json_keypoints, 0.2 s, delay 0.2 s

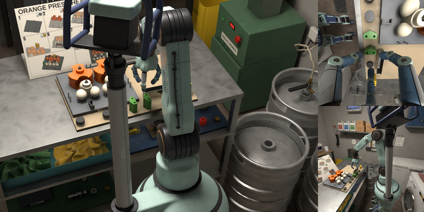R 370 -47 139, 1 1 -100, 86 -51 0, 47, tips 0 -32 147, 27 15 146, -27 16 147. Base. Camera -1016 544 1444, 66 -31 -69, -39 -92 4
{"arm": {"points": [369.3, -47.5, 258.9, 341.7, -29.6, 138.8, 399.2, -63.6, 139.0], "thumb": [0.0, -31.6, 146.6], "index": [27.2, 15.4, 146.3], "middle": [-27.2, 15.7, 146.6]}, "base": [0.0, 0.0, 0.000]}

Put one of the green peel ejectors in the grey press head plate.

{"arm": {"points": [368.7, -51.4, 222.1, 340.5, -34.3, 102.0, 398.1, -68.3, 102.3], "thumb": [0.0, -31.5, 146.6], "index": [27.3, 15.4, 146.3], "middle": [-27.8, 16.5, 146.6]}}
